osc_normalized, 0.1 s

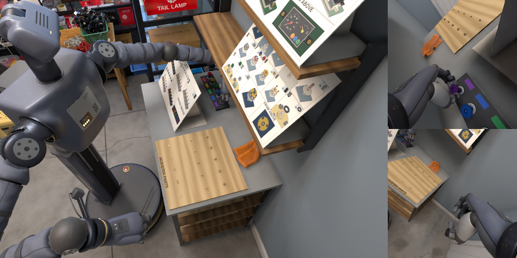R 441 -300 352, 0 0 -100, 76 65 0, 11, tips 17 28 107, 17 66 108, 6 43 74, -10 40 66, -21 39 60. L 516 558 67, -7 12 -99, -49 86 13, 20, tips 15 -29 124, 24 -63 125, 6 -65 125, -10 -42 56, -22 -42 51. Base. Camera 661 -401 1082, -19 55 -81, 95 31 -1

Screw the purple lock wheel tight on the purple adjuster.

[0.000, 0.000, 0.000, 0.000, 0.000, 0.000, 0.76, 0.000, 0.000, 0.000, 0.000, 0.000, 0.000, 0.000, 0.000, 0.000, 0.000, 0.000, 0.000, 0.000, 0.000, 0.000, -0.001, -0.002, -0.001, 0.000, 0.000, 0.000, 0.90, 0.000, -0.012, -0.007, -0.002, 0.012, -0.007, 0.000, 0.011, -0.005, 0.000, 0.000, 0.000, 0.000, 0.000, 0.000, 0.000, 0.000, 0.000]
